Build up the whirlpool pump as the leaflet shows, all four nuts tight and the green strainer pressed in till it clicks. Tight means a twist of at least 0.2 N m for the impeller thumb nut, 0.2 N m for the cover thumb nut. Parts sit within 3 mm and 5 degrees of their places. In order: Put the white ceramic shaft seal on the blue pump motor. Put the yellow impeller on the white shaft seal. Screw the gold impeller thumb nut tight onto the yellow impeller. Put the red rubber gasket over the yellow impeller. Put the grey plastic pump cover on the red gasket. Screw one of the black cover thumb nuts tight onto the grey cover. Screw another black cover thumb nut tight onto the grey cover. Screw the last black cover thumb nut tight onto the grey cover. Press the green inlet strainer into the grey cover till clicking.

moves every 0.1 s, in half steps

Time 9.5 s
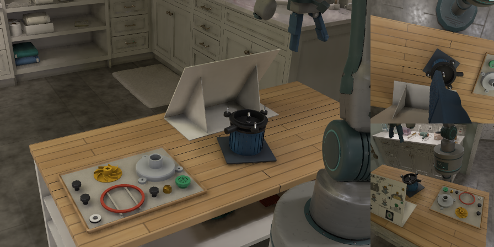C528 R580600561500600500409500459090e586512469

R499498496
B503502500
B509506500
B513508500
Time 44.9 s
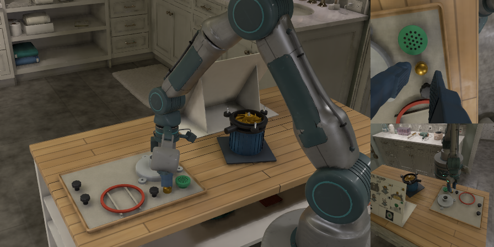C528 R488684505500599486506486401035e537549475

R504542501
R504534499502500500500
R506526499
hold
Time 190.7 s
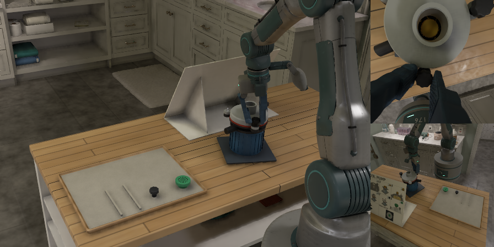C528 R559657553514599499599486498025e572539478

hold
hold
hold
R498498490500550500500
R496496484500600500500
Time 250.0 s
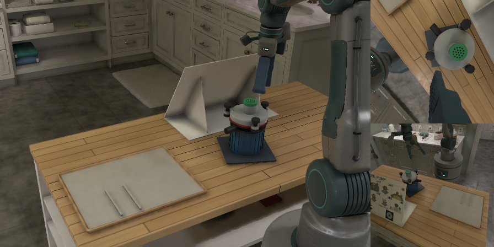C528 R560627555500600500535500594090e578534466

hold
hold
hold
hold
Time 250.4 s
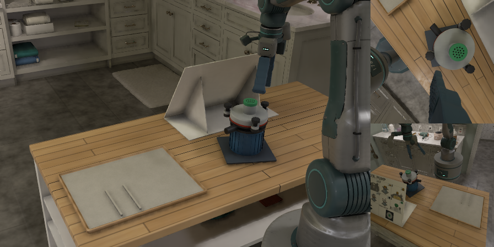C528 R560627555500600500535500594090e578534466

done
